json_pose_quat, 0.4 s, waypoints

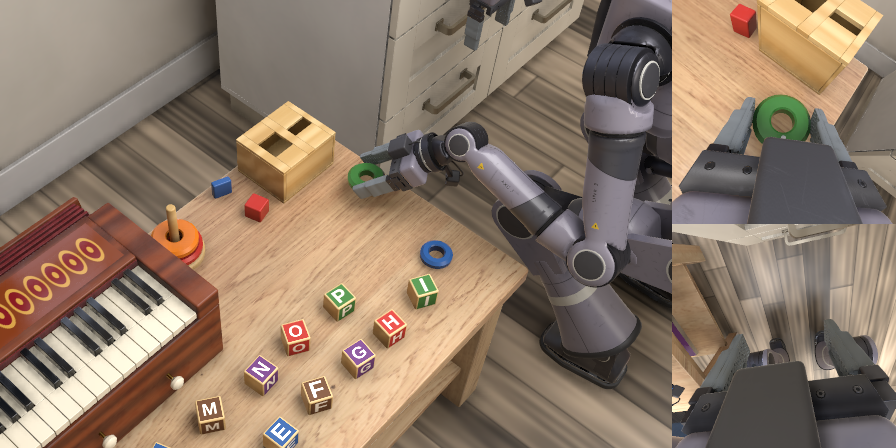R 402 30 147, 0 0 -100, 0 -100 0, 94. L 377 420 56, 69 39 -61, 51 -86 1, 69. Camera -296 1361 1334, 39 -50 -78, -75 -66 5
{"right": {"position": [0.402, 0.030, 0.147], "rotation": [0.000, 1.000, 0.000, 0.001], "gripper": 0.094}, "left": {"position": [0.377, 0.420, 0.056], "rotation": [0.110, -0.866, -0.238, -0.427], "gripper": 0.069}}

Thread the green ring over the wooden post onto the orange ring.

{"right": {"position": [0.402, 0.030, 0.146]}, "left": {"position": [0.406, 0.485, 0.126], "rotation": [0.135, -0.849, -0.290, -0.420], "gripper": 0.059}}
